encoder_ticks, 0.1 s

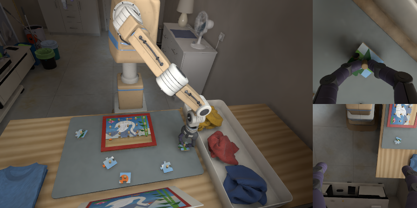R joints 164 -19 -132 72 7 83 147, 278 54 616, 0 0 -100, 0 100 0, 126, tips 0 -74 146, 0 74 147. L joints -51 57 -87 61 48 -2 39, -270 521 45, 0 0 -100, -68 73 0, 7, tips 0 12 146, 0 -12 146. Torso joints 670. Base. Camera 59 970 805, -21 -71 -68, -98 19 10
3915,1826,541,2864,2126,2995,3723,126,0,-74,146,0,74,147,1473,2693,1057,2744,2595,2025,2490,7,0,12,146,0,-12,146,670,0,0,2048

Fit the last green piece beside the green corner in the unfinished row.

3915,1826,541,2864,2126,2995,3723,126,0,-74,146,0,74,147,1447,2730,1052,2807,2626,2009,2472,0,0,4,142,0,1,141,670,0,0,2048
